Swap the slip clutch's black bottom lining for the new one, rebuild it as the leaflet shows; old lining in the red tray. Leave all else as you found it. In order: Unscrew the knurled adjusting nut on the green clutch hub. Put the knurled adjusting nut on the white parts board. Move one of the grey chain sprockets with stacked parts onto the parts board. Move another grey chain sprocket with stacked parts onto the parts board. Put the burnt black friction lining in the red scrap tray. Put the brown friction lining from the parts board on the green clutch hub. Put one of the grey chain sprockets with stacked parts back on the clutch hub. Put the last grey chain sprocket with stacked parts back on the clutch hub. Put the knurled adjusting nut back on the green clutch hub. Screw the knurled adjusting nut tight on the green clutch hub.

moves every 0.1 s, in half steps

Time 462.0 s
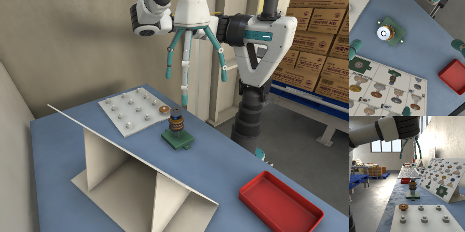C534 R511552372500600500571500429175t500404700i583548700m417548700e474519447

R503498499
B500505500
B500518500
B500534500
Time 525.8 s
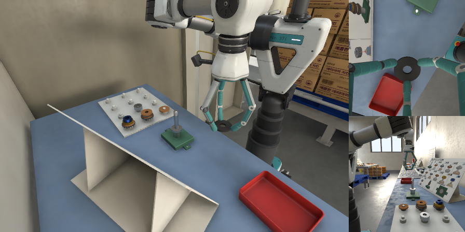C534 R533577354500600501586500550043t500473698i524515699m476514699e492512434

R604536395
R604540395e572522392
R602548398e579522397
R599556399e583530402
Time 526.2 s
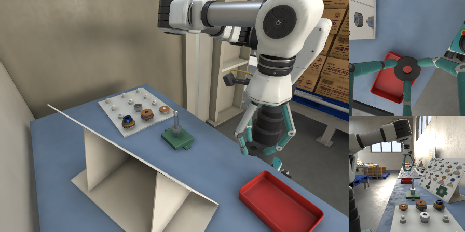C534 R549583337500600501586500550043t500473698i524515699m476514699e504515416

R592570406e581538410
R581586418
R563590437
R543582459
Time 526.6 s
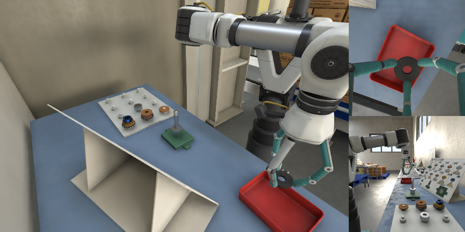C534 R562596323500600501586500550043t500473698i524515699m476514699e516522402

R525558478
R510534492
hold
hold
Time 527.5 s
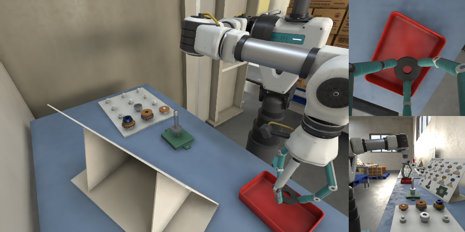C534 R564604320500600500586500550043t500473698i524515699m476514699e518527400

R500532500
R502542501e501520496
R503548502
R504542501t500513497i480487493m521489493
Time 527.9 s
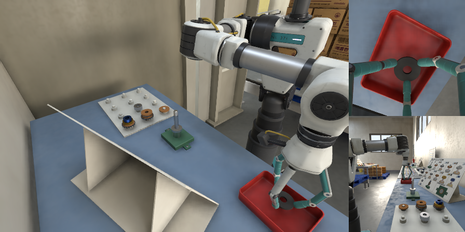C534 R564611320500600500586500550043t500473698i524515699m476514699e518530399

R503532499
R503518499
hold
hold
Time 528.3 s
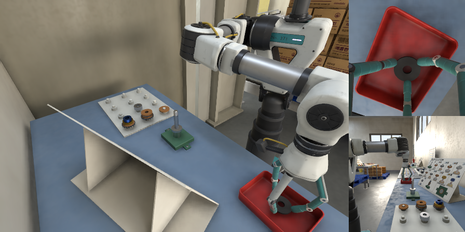C534 R564615320500600500586500550043t500473698i525514699m477515699e518532399

Rt500514497i479489494
hold
Rm519488494
Rt500507498i489494497m510494497
R502500501t500500499i500499500m501500500
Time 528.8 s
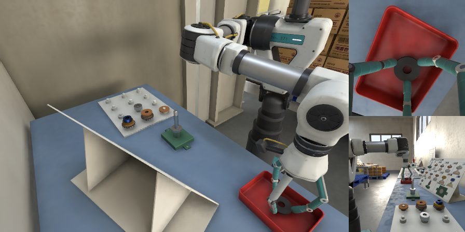C534 R564615320500600500586500550044t500472699i525514699m476515699e518532399

Rt500499500i501500500m499501500
R502498501t500499500i501501500m499501500
R503486499t500498500i501501500m498501500
R503468499t500498500i502501500m498501500
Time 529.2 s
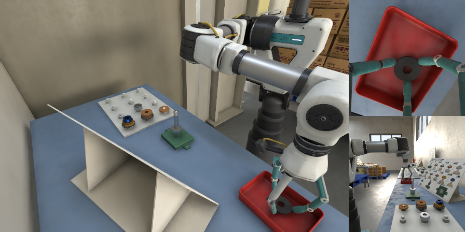C534 R564614320500600500586500550049t500470698i527515699m474516699e518532399

R503448502t500495500i504502500m496502500
R500436507t500495501i504502500m496502500
R493434527i503502500m496501500e482460519
R482442558
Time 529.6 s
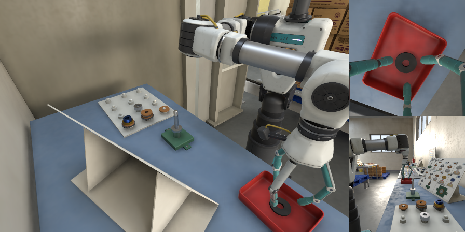C534 R563605322500600500586500550058t500464699i531518699m470518699e517528400

R471456592t500499500
R457466619
R448476632e403482601
R442480637e408480609
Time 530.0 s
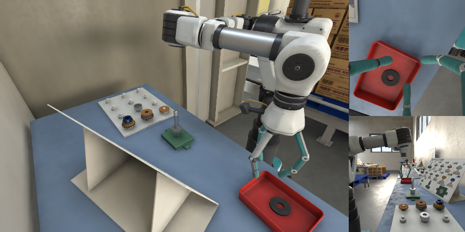C534 R556600339500600499586501550059t500464699i531518699m469518699e505523412

R439486638e413484615
R436488638e419490621
R434490634e426496624
R431492632e429502634
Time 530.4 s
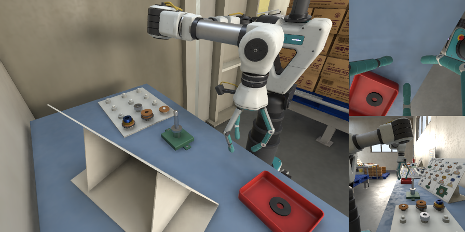C534 R546598361500600499586501550059t500464699i531518699m469518699e491520431

R427494630e438502639
R424496630
R421498628
R420498627
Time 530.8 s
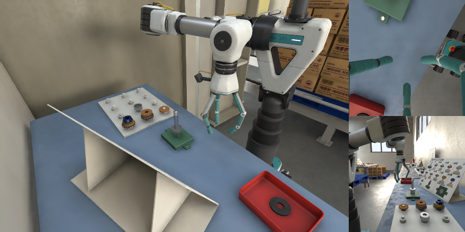C534 R533598382500600499586501550059t500464699i531518699m469518699e482521454

R416498624e473518662
R415500623e483520668
R411502621e495524669
R408504619e506526670
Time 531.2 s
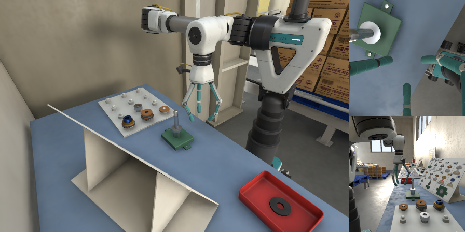C534 R519598401500600499586500550059t500464699i531518699m469518699e478524480

R406506615
R403506613
R401510611
R398512609
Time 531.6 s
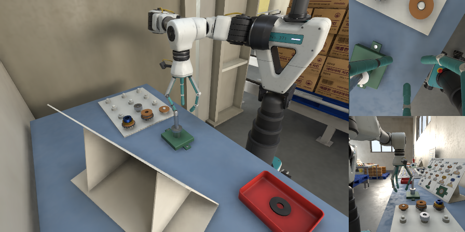C534 R503600419500600499586500550059t500464699i531518699m469518699e482529506

R397516604
R397520599
R410530584
R432540560
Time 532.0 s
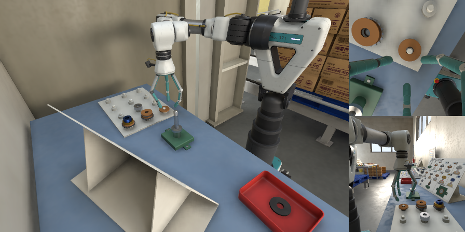C534 R487604434501600499586500550059t500464699i531518699m469518699e489535525

R458546536
R481546516
R494536505
R501522503
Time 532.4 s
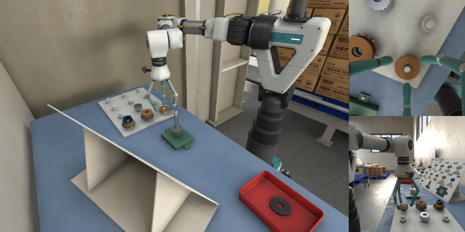C534 R483611438500600500586500550059t500464699i531518699m469518699e491538529

hold
R503502499
hold
hold
Rt500505500i496498500m504498500
